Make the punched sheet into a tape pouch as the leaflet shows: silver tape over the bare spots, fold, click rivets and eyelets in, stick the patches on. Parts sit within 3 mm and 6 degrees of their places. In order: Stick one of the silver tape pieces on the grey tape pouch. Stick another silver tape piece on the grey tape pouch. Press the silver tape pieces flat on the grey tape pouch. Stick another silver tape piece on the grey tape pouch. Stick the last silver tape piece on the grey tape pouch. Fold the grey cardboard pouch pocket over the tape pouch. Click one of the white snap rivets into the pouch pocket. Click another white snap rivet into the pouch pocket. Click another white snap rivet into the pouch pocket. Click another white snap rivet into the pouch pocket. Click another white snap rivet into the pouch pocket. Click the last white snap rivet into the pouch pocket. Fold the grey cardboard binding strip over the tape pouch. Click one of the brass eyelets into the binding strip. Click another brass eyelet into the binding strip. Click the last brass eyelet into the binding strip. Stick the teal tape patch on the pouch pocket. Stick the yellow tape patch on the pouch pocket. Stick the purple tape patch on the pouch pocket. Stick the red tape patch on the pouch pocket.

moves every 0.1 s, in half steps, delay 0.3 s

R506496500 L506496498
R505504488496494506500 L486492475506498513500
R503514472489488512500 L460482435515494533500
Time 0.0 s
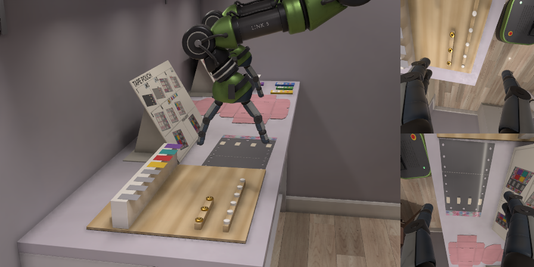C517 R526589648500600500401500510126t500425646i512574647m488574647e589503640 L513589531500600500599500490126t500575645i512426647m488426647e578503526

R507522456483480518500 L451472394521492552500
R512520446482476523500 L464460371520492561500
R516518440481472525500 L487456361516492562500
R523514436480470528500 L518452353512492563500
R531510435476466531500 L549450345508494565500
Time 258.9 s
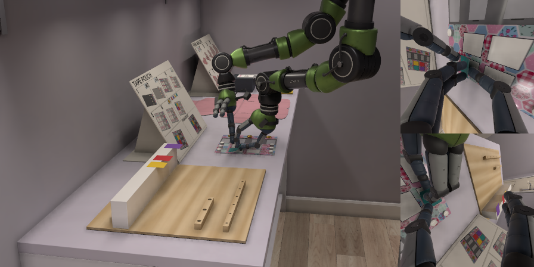C517 R516618650490559420467422447126t500425646i512574647m488574647e597542681 L528634654435574513573567486001t500510645i512491647m488492646e598555580

R502520500
Rt500498499 L502498500
Rt500495498 L504500500
Rt500493497 L506500500
Rt500491496 L506500498
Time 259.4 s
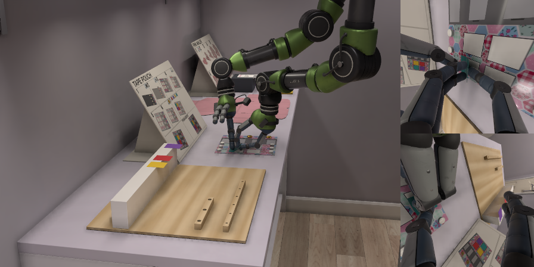C517 R516622646491559420467422446126t500429647i512574647m488574647e594540679 L528634653434574513573567486000t500509645i512492647m488492646e598555580

Rt500490496 L506498498t500500501
R504506494t500488495
R504506496t500487495 L506498498
R504506496t500487494
Rt500487494 Lt500500499
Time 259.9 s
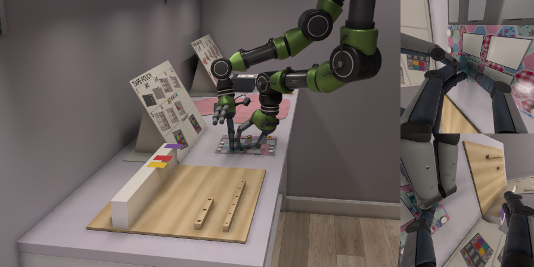C517 R516622646491561421466424445125t500431648i512574647m488574647e593539679 L529635653434574513573567486000t500509645i512492647m488492646e598555580

Rt500487494
Rt500486494 L502498500t500499499
R506508500
Rt500486493 Lt500499499
Rt500486492
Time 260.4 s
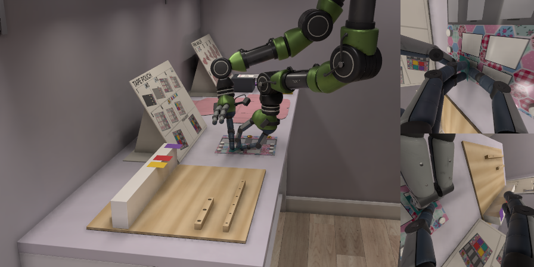C517 R515622646491560421467423445126t500428647i512574647m488574647e593540679 L529635653434574513573567486001t500510646i512492647m488492646e598555580

Rt500486492
Rt500485492
hold
hold
Rt500485492
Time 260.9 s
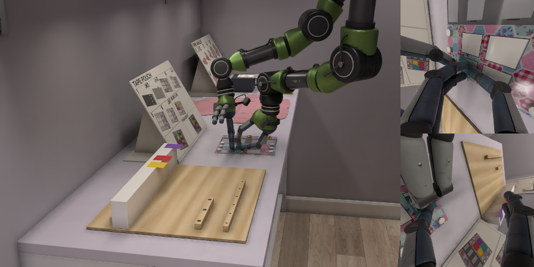C517 R515622646491560421467423446126t500427646i512574647m488574647e593540679 L529635653435574513573567486000t500509645i512492647m488492646e598555580

Rt500484492 L504498500
hold
Rt500484492
Rt500484492
Rt500484492 Lt500501501i500499500m500499500
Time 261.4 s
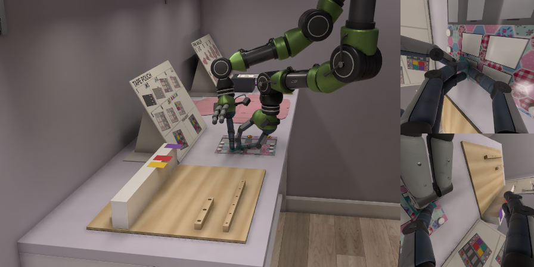C517 R515622646491560420467423446126t500426646i512574647m488574647e593540679 L529634653434574513573567486000t500509645i512492647m488492646e598555580

hold
Rt500484492 L500500500
hold
Lm500499500
Rt500483491
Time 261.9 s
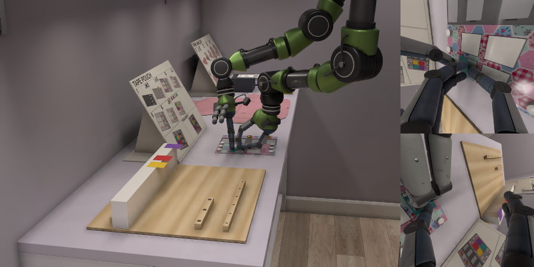C517 R515622645491560420467423446126t500426646i512574647m488574647e593540679 L530634653434574513573567486001t500510645i512491647m488492646e598555579

hold
L504498500
L508496500
Rt500484490 L510494498
L510492498
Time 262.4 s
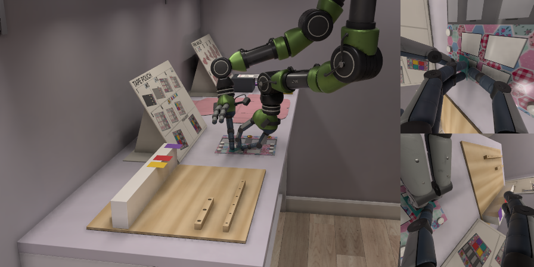C517 R515621645491560420467423446126t500425646i512574647m488574647e593540679 L530634653434574513573567486002t500510646i512491647m488491646e598555579

L508494498
hold
Rt500483491
hold
hold
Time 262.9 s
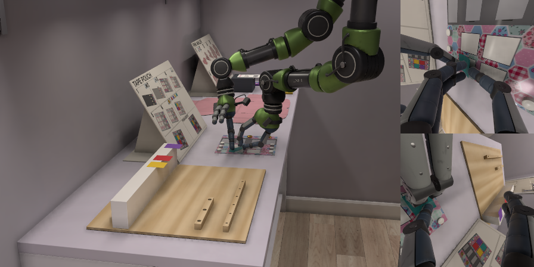C517 R515622645491560420467423446126t500425645i512574647m488574647e593540679 L531633653434574513573567486002t500510646i512491647m488491646e599555578

L502490496t500509500i500492500m500492500
L504478488t500510500i500490500m500490500
L503468474
R508510502 L501464462
R506504498 L498466452
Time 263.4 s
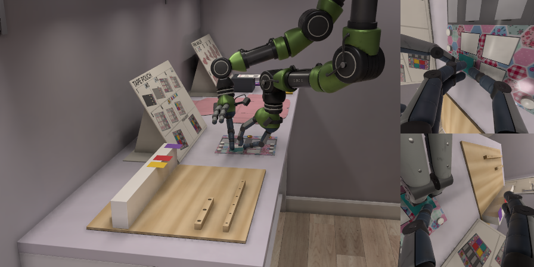C517 R515622645491559420467422446126t500425645i512574647m488574647e593540679 L531633653434574513573567486006t500512646i512489647m488489646e599555578

R504496494 L492470444500500504500
R504484494 L479470419502502512500
R506476498 L465470395503502520500
R506484510t500495497 L450472370505502526500
R505498522t500508505 L436478356505500530500
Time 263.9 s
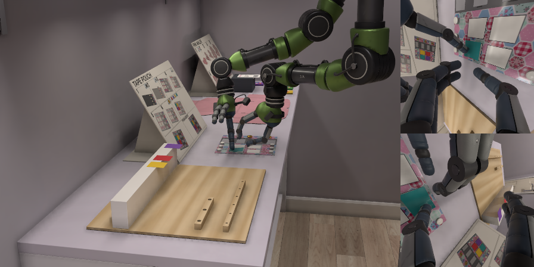C517 R515621645491560420467422446126t500421643i512574647m488574647e594540679 L531626644434574514573567486022t500520646i512481647m488481646e604555571

R505518522t500513508 L425486350505500532500
R504530512t500513507 L417492351505500532500
R502526504 L416496355505500530500
R502514502 L418498361505500530500
R502496498 L420498365505500530500
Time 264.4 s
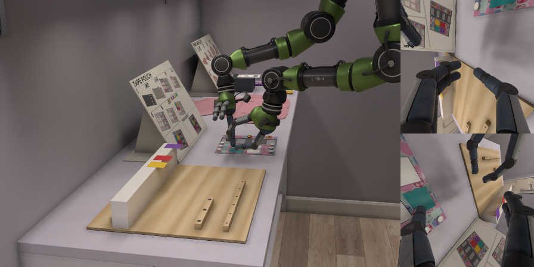C517 R516620647491559420468422446126t500417642i512574647m488574647e595541680 L519620617423561518560579487022t500520646i512481647m488481646e621551563

R504480496 L418498369505500528500
R516478492 L412498375505500528500
R530486493 L406500385505500528500
R530510495 L407504415503500524500
R518524497 L414508449503498518500
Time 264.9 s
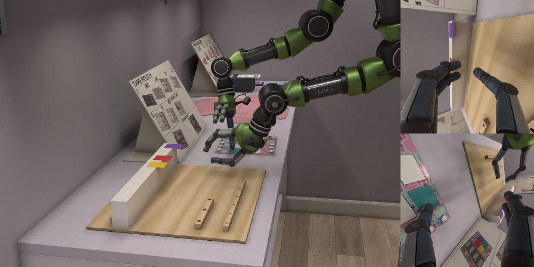C517 R516621648491560420467423446126t500426646i512574647m488574647e594540680 L501619588412542521541591491022t500520646i512481647m488481646e625552578

R508524500 L431510482502498510500
R502510500 L446510498
R504494500 L470506505500500502500
R506480498
R518478495t500496498 L498498502
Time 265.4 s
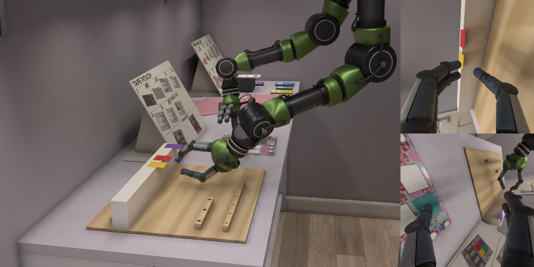C517 R519622647491559420467422446126t500427646i512574647m488574647e599543680 L481620571406527523526596494022t500520646i512481647m488481646e606555579

R530486495t500499499
R530508495
R518524497
R506524500
R500512500
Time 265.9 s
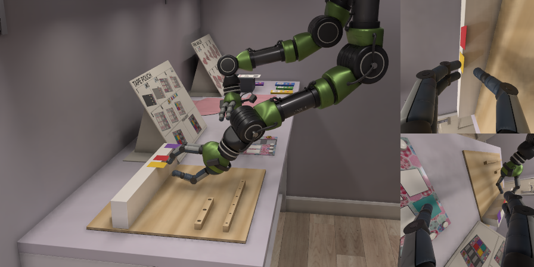C517 R521619646491559420467422446126t500424645i512574647m488574647e603545679 L477621571406526523525597494022t500520646i512481647m488481646e603555578

R502494500t500498500
R500478496t500496499
R498476486t500496499
R499486478
R501510478t500501500
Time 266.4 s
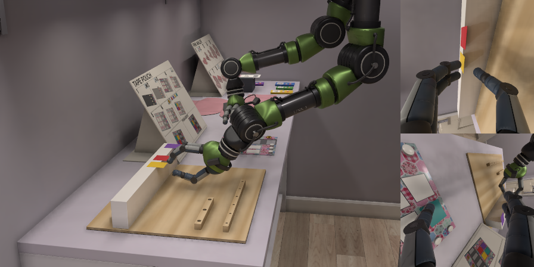C517 R524622646491560420467423446126t500428646i512574647m488574647e604546679 L477621571406526523525597494022t500520646i512481647m488481646e602555578

R500526488t500501500
R500524498
R500510502
R502492500t500497499
R502478498
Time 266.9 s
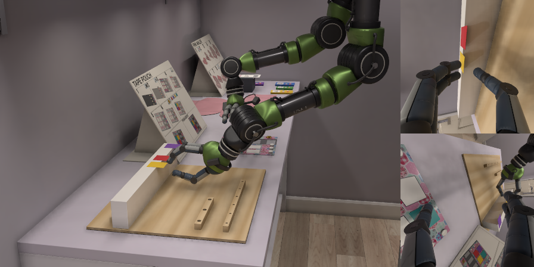C517 R523621643491559420468422446126t500425646i512574647m488574647e604546678 L477621571406526523525597494022t500520646i512481647m488481646e602555578

R502476498t500495498
Rt500498500
Rt500499500
Rt500501501
Rt500501500
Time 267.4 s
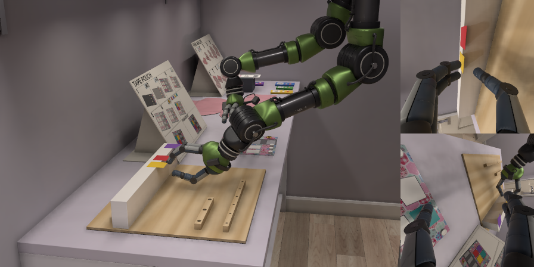C517 R523620643491559420467422446126t500425645i512574647m488574647e604546678 L477621571406526523525597494022t500520646i512481647m488481646e602555578

Rt500501500
hold
hold
hold
hold
hold
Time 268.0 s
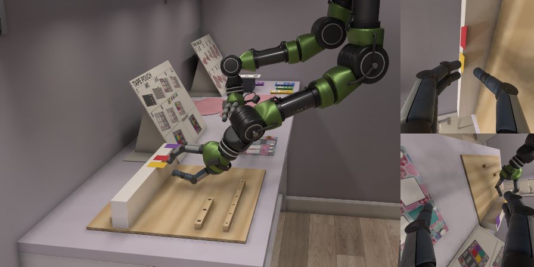C517 R523619643491559420468422446126t500425646i512574647m488574647e605546678 L477621571406526523525597494022t500520646i512481647m488481646e602555578

R504498502
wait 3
R486498506 L482498505t500496500i500504500m500503500
R472502507 L464498509t500495500i500505500m500504500
R472514507500502500500 L458498511t500495500i500505500m500504500
R484528503 L468498507t500495500i500505500m500504500
R498524502 L484498505t500495500i500505500m500504500
